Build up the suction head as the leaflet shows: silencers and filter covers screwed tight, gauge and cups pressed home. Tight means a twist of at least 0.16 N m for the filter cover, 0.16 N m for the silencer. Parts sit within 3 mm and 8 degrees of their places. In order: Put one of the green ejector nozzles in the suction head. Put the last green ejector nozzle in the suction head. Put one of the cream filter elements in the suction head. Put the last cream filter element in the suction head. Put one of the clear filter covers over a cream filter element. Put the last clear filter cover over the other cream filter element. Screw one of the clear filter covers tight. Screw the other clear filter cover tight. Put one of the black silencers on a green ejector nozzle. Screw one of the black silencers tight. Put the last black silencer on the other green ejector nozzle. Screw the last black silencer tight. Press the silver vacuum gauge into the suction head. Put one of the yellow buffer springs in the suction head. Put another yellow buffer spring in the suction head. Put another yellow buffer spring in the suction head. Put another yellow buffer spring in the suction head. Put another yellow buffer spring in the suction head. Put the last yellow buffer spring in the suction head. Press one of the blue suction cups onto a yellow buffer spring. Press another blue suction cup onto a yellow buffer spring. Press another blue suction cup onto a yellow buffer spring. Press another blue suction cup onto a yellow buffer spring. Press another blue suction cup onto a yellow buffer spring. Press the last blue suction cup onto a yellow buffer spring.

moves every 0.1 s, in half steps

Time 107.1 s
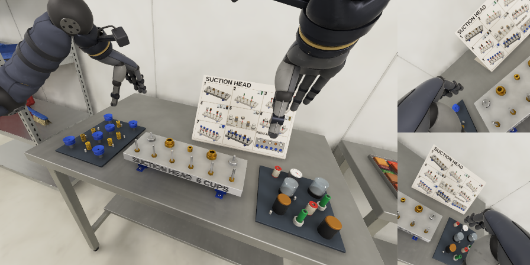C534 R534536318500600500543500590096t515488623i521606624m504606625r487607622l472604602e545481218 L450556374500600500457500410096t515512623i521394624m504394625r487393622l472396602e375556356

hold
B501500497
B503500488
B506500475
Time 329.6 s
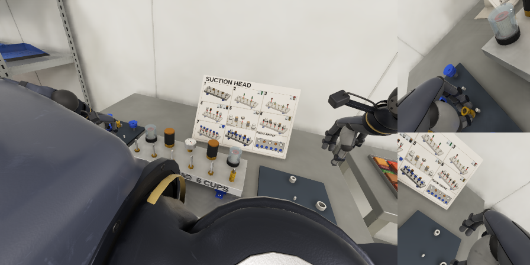C534 R593572340500600500533500594052t515513624i524580626m506580626r490540566l479539560e588535237 L415615397500600500451500413008t515464624i525443626m506440625r490459563l479460557e335539341

L500460500i498506498r500500497l500500498
L500452500l500500498
L500456500t501492497r500500497l500499498
L500470500l500499498
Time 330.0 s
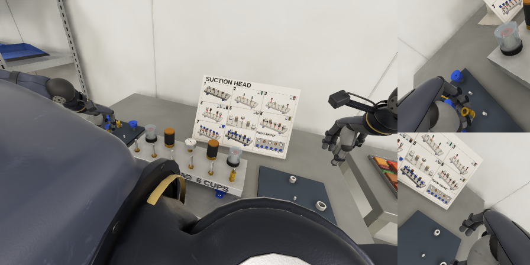C534 R593572340500600500533500594052t515513624i524580626m506580626r490540566l479539560e588535237 L415605397500600500451500413008t515465624i524443626m506441625r490459559l479460554e334538339

L500484500t501491497r500499497l500499498
Ll500499498
hold
L500500500r500499499l500499499
L502498499
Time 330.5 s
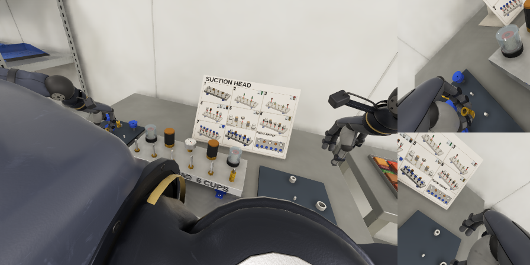C534 R593572340500600500533500594052t515513624i524580626m506580626r490540566l479539560e588535237 L415604397500600500451500413008t515465624i524443626m506441625r490458557l478458551e333537339

L511486496r499499499
L526472489500502500500t502490498i499506498r499499499
L555464474500504500500t502490497m500504498
L583462463500504500500e539484548
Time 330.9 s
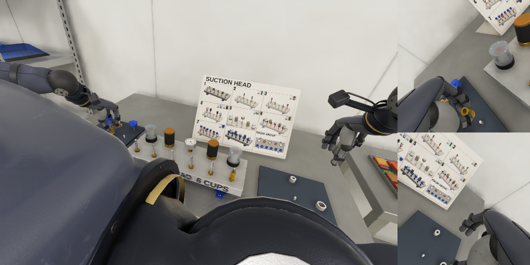C534 R592572340500600500533500594052t515513624i524580626m506580626r490540566l479539560e588535237 L424598393500600500450500414008t515465624i524443626m506441625r490457556l478458551e335536342

L596464458500504500500e551480561
R503500501 L598468460500504500500e563480566
L601472455498506501500
R498500501 L600476453498506501500
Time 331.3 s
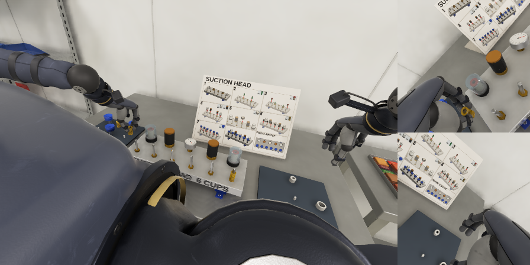C534 R593572340500600500533500594052t515513624i524580626m506580626r490540566l479539560e588536237 L445591384500600500447500416007t515465624i524443626m506441625r490457556l478458551e349532356

L600478453500506500500
R500500500 L598480453e596484557
L599482455500504500500e605480550
L602484457500506500500e610480542
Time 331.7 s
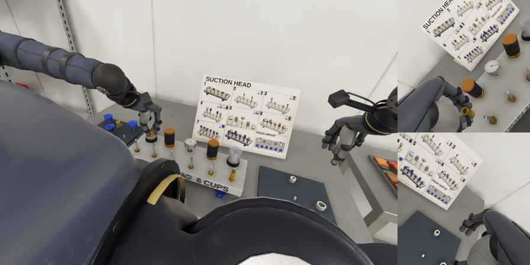C534 R593572340500600500533500594052t515513624i524580626m506580626r490540566l479539560e588535237 L467587374499600500444500417007t515465624i524443626m506441625r490457556l478458551e371528369

L601486455500506500500e612484533
L601484455499506498500e617490523
L598484453499506498500e614490514
L598486451e613488505
